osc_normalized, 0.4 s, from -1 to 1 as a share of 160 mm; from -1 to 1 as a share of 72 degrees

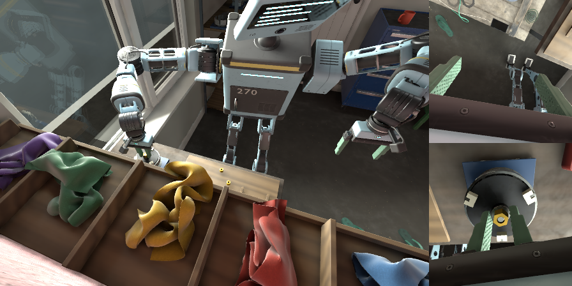R 433 -470 928, -1 0 -100, 2 -100 0, 27. L 433 340 1121, 0 0 -100, 0 -100 0, 110. Base. Camera 940 -54 1685, -63 -12 -76, -18 98 -1

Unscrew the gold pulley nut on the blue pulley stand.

[0.000, 0.000, 0.003, -0.005, -0.004, -0.679, 0.51, 0.000, 0.000, 0.000, 0.000, 0.000, 0.000, -1.00, 0.000, 0.000, 0.000]
